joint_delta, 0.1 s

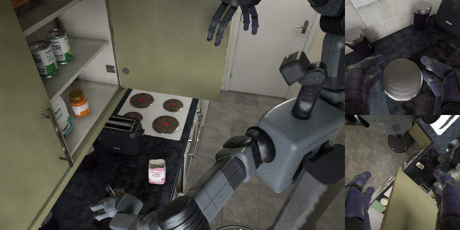R joints 165 8 -101 68 162 -115 -19, 362 75 875, 0 0 -100, 0 100 0, 151, tips 22 -87 176, 22 87 176, -22 87 176, -22 -87 176. L joints 58 119 -110 107 -68 -7 -115, 410 667 165, 69 24 -69, 24 -97 -10, 88, tips 22 54 176, 22 -53 176, -22 -58 176, -22 58 176. Torso joints 892. Camera -301 740 1278, 64 -39 -66, -52 -85 0

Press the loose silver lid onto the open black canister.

L569512464489451537532501t500500500i500500500m500533496r500468496
